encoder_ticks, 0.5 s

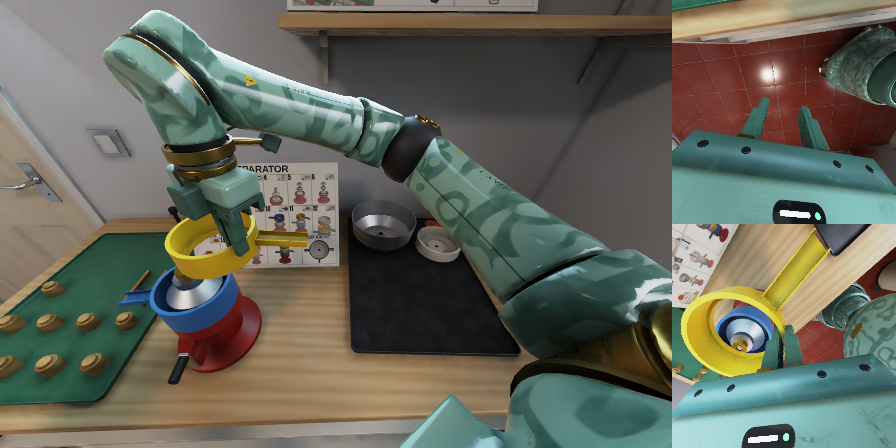R joints 106 18 -72 98 -133 140 92, 430 -49 285, -1 -1 -100, -89 -45 1, 4. L joints 123 80 -120 114 -119 101 -48, 403 412 128, 0 0 -100, -77 -64 0, 42. Torso joints 325. Base. Head -32 38. Camera 145 -45 514, 67 -42 -61, -53 -85 0
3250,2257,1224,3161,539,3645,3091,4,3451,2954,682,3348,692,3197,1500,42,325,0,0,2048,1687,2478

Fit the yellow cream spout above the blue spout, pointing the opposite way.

3212,2135,1203,3048,501,3588,3147,0,3450,2954,681,3347,693,3195,1501,42,325,0,0,2048,1687,2478
